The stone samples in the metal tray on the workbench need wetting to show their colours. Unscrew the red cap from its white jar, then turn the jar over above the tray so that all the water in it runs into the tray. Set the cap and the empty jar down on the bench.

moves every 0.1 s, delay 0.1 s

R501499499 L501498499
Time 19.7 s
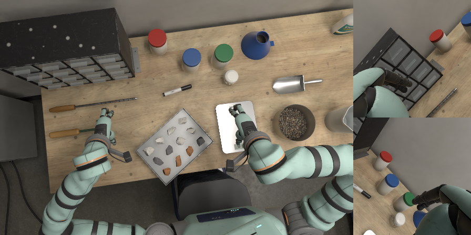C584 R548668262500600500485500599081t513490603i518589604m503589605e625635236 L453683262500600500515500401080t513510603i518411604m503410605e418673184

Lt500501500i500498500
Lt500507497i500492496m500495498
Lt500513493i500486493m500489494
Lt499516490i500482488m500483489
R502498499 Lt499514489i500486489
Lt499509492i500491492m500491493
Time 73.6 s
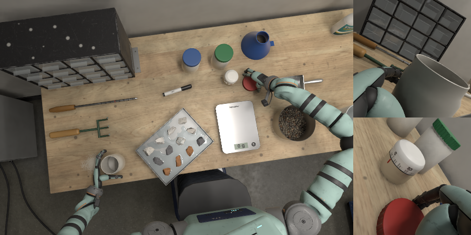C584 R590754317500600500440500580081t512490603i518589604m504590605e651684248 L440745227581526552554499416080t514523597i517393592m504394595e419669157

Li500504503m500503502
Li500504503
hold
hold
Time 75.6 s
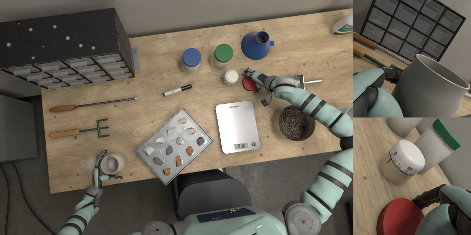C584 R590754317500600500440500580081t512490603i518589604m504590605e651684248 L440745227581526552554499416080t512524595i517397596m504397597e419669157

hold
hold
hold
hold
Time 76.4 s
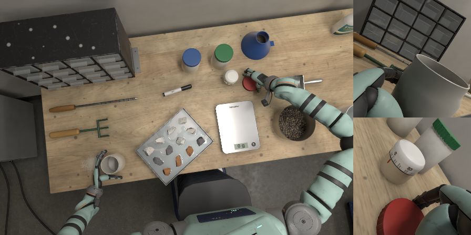C584 R590754317500600500440500580081t512490603i518589604m504590605e651684248 L440745227581526552554499416080t512524595i517397596m504397597e419669157

hold
hold
hold
hold
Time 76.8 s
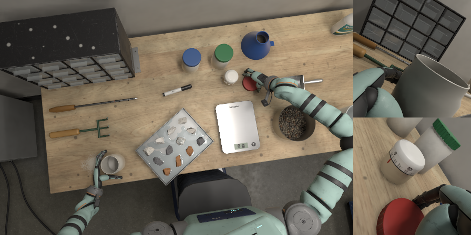C584 R590754317500600500440500580081t512490603i518589604m504590605e651684248 L440745227581526552554499416080t512524595i517397596m504397597e419669157

hold
hold
hold
hold
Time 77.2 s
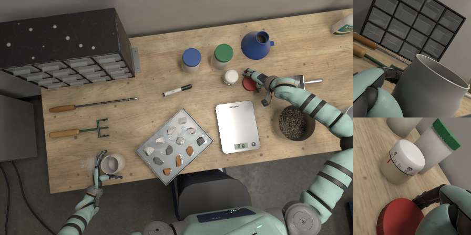C584 R590754317500600500440500580081t512490603i518589604m504590605e651684248 L440745227581526552554499416080t512524595i517397596m504397597e419669157

hold
R500498499 L500498499
R500494499 L497496497
R500488498 L493494494
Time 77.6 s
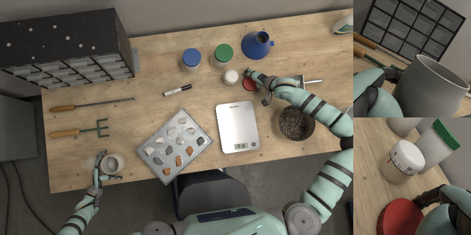C584 R590753317500600500440500580081t512490603i518589604m504590605e651684248 L439745227581526552554499416080t512524595i517397596m504397597e419669157

R501478497 L486491489
R501470496 L480487486
R502464493 L478482486
R501460490 L479477488
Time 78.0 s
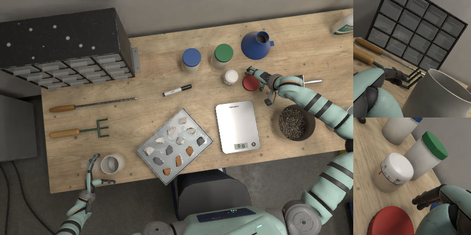C584 R590744316500600500440500580081t512490603i518589604m504590605e652681246 L432741222581526552554499416080t512524595i517397596m504397597e420666155

R502457488 L483469493
R502457486 L486462497
R502457485 L488458499e517478487
R503460486 L489459500
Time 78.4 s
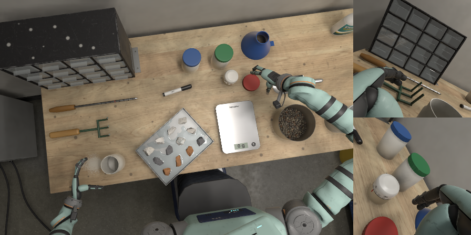C584 R590725311500600501440499580081t512490603i518589604m504590605e656673241 L424727220581526552554499416080t512524595i517397596m504397597e426657152

R502469489 L492468500
R501479493 L495479500
R501490496 L498489501
hold
